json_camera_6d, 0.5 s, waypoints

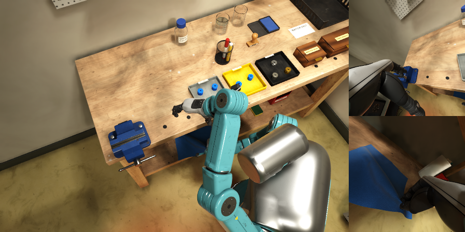R 238 215 1670, 9 44 89, 17 -89 42, 0, tips 14 38 125, 22 48 125, 5 48 125. L 66 5 862, 3 45 89, 93 32 -19, 96, tips 15 12 123, 21 -106 124, 4 -106 125. Camera 1919, -3 -45 -89
{"right": {"position": [0.238, 0.215, 1.670], "rotation": [-0.982, -0.110, 0.154, 0.166, -0.892, 0.420], "gripper": 0.000, "thumb": [0.014, 0.038, 0.125], "index": [0.022, 0.048, 0.125], "middle": [0.005, 0.048, 0.125]}, "left": {"position": [0.066, 0.005, 0.862], "rotation": [0.371, -0.834, 0.409, 0.928, 0.318, -0.192], "gripper": 0.096, "thumb": [0.015, 0.012, 0.123], "index": [0.021, -0.106, 0.124], "middle": [0.004, -0.106, 0.125]}}

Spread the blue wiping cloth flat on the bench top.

{"right": {"position": [0.264, 0.260, 1.591], "rotation": [-0.981, -0.060, 0.184, 0.129, -0.911, 0.391], "gripper": 0.000, "thumb": [0.021, 0.077, 0.104], "index": [0.018, 0.023, 0.111], "middle": [0.005, 0.036, 0.118]}, "left": {"position": [0.066, 0.005, 0.862], "rotation": [0.371, -0.834, 0.409, 0.928, 0.319, -0.191], "gripper": 0.096, "thumb": [0.015, 0.012, 0.123], "index": [0.021, -0.106, 0.124], "middle": [0.004, -0.106, 0.125]}}
